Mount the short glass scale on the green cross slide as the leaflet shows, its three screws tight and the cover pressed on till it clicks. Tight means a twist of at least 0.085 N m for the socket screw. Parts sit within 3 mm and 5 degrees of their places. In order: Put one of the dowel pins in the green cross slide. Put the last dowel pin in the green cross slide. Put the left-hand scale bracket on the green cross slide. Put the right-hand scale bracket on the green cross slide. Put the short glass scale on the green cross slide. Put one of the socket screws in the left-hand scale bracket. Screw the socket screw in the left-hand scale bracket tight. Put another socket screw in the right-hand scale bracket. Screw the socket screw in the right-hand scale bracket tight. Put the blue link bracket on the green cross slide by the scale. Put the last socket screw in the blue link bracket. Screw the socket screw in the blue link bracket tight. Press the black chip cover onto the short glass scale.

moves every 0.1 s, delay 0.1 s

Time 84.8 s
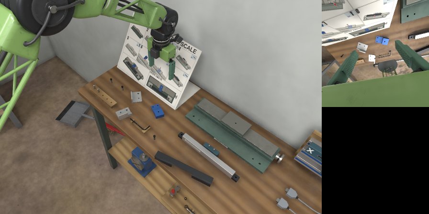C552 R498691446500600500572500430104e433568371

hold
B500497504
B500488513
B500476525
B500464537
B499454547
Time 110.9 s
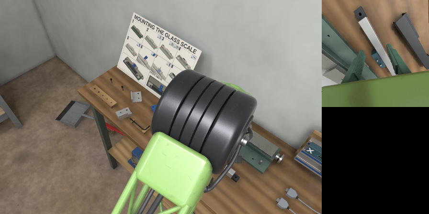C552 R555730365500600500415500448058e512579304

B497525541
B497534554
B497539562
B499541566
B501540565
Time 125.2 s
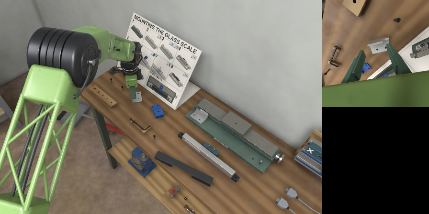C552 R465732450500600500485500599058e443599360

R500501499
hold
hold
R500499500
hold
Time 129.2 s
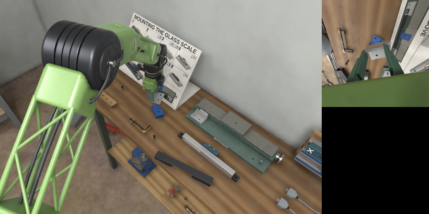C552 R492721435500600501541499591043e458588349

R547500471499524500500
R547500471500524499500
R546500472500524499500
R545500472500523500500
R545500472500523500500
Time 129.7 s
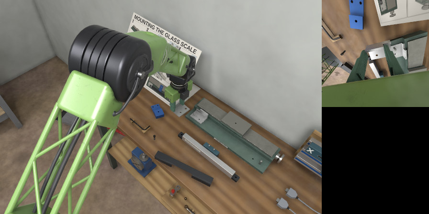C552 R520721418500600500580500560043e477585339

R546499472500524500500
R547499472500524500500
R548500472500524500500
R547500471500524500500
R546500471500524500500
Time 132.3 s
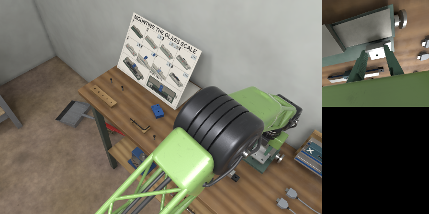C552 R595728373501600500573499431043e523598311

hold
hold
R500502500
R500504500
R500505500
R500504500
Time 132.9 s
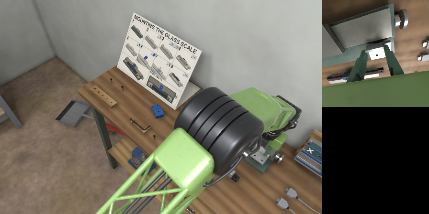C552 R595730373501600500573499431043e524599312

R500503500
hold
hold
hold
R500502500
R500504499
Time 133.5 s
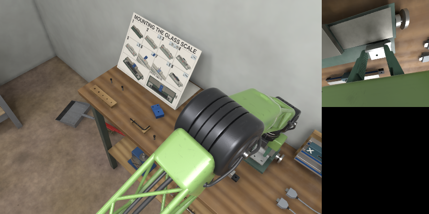C552 R595731373501600500573499431043e524600312

R500508500
R501510501
R501510501
R500507499
hold
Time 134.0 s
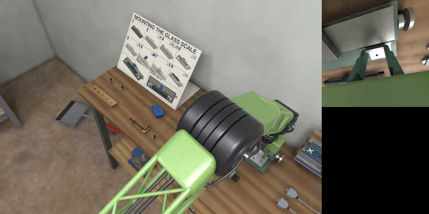C552 R596735373501600500573499431043e525603313

R500501500
hold
hold
hold
R500501500500500501515
R500501500500500501511
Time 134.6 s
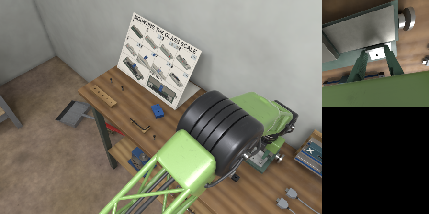C552 R596736373501600500573499431043e525603313

hold
hold
R500494500
R500484500
R497480500500498500500
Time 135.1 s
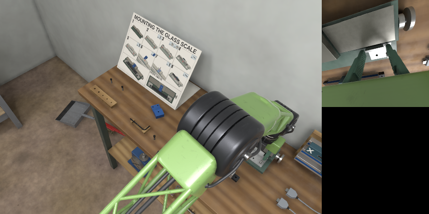C552 R596734373500600500573500431054e525601312

R492486501500496500500
R482494503500488500486
R470498505500475500500
R461499507500467500500
R457500507500466500500
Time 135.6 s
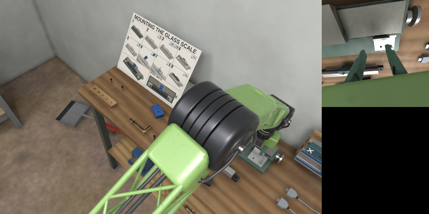C552 R588729374500600500585500448044e520595313

R454500507500466500500
R453500507500465500500
R453501507500465500500
R454501508500466500500
R454501509499466500500
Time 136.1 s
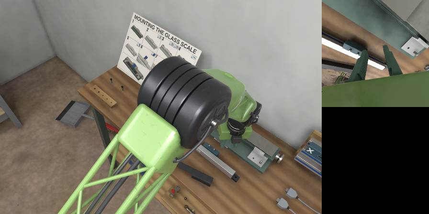C552 R563729378501600500599499512040e506585317

R454502508499466501500
R458502507500468501500
R466502506500473500500
R477505504500481500500
R488509502
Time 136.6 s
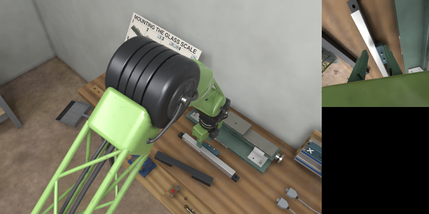C552 R539730382501600500575499567040e494579323

R496509500500498501500
R499506500
hold
hold
hold
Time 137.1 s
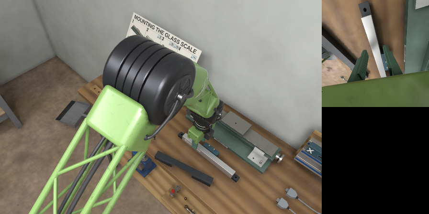C552 R536734383500600500569500572040e493580325

R500507500
R500514500
R500517501
R499514501
R499511500
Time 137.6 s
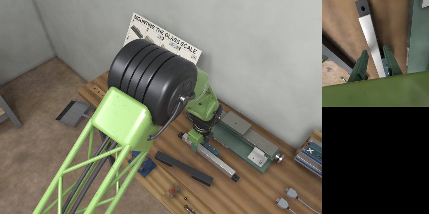C552 R536739383500600500569500572040e494583326

R500509500
R501504500
hold
R500499500500500499460
R500500500
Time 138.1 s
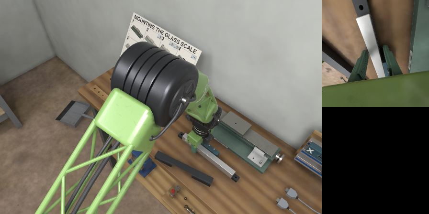C552 R536742383501600500569499572038e495586328

R500500500500500500500
hold
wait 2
R500499500
R500494500
R500487500
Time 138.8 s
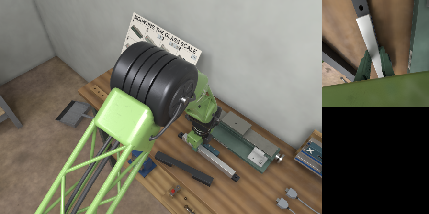C552 R536742383500600500569499572022e495586328

R500478500
R501473500
R501475500
R500481499
R500491500
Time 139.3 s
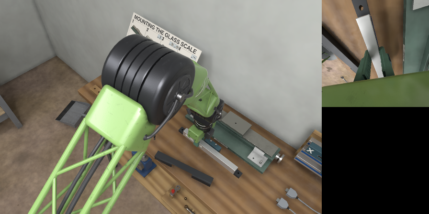C552 R536731383500600501569499572022e492578323

R500497500
hold
hold
R505498504
R511497510
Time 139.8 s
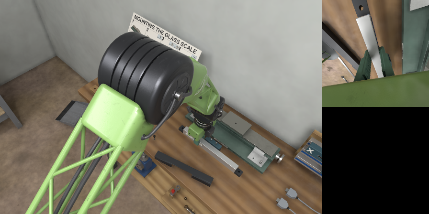C552 R536729383500600501569499572022e492577323

R519498517
R525498523
R530499528
R532499530
R529500527
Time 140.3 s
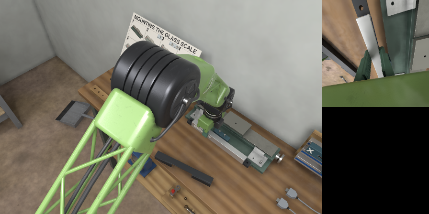C552 R547729393500600500569500572022e496585327

R522502522
R512504512
R504506503
R500504500
R499502500
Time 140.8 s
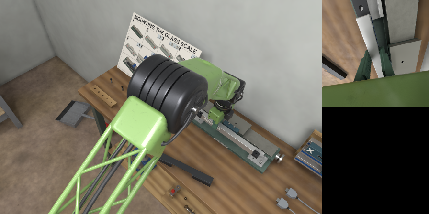C552 R557731402500600500569500572022e501596331

R499501500499500499500
hold
hold
hold
R500504500
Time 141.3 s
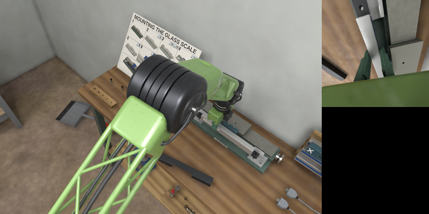C552 R556732402501600500569500572022e501596331

R499509500
R499511500
R500509500
R500507500
R500505500
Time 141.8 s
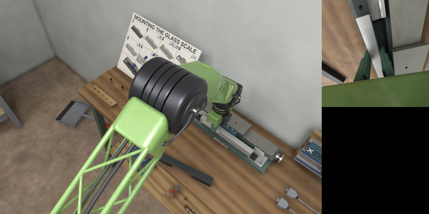C552 R556736403500600500569500572022e502599332

hold
hold
R500502500500500500517
hold
hold
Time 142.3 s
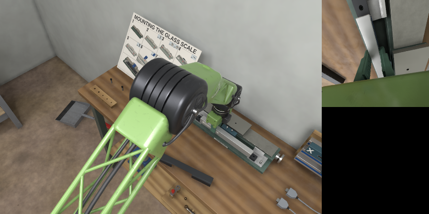C552 R556737403501600500569499572023e502600333

hold
hold
hold
R500495500
R500488500
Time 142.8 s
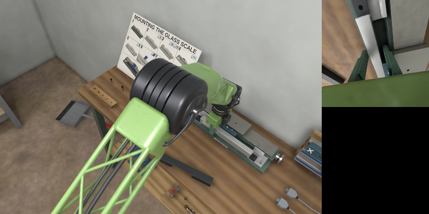C552 R556738403501600500569499572039e502600333

R500480499
R500475499
R497477499500499501500
R490485499
R479494498500498500485
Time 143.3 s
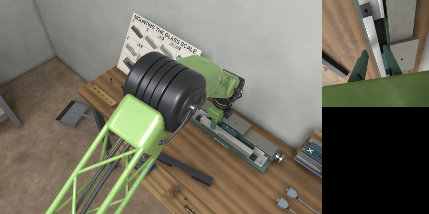C552 R555727402500600501569499573039e500593330

R466499497500496500500
R456500496500494500500
R451503494500494500500
R449504494499495500500
R450503494499495500500
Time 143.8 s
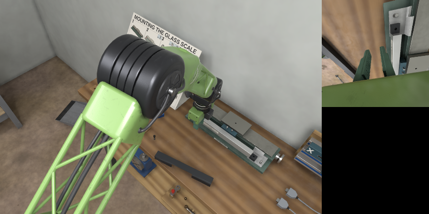C552 R534727400501600501562499578024e489584330

R449502495500494500500
R448502494500494501500
R448503494500494501500
R449505494500494500500
R452505494500495500500
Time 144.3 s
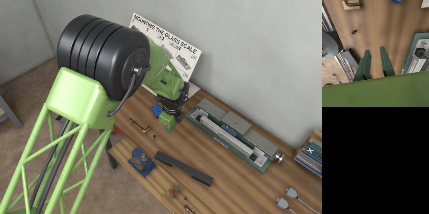C552 R505729396501600501553499585024e474575333

R459505495499496501500
R472506496499497501500
R487509498500498500500
R497510499
R500506500
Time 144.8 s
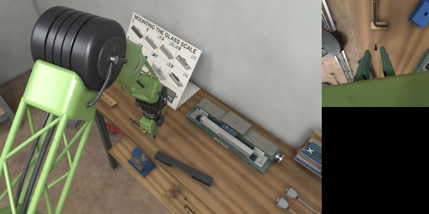C552 R490733394501600500548499588024e463572336

R499502500
hold
hold
hold
R501505500
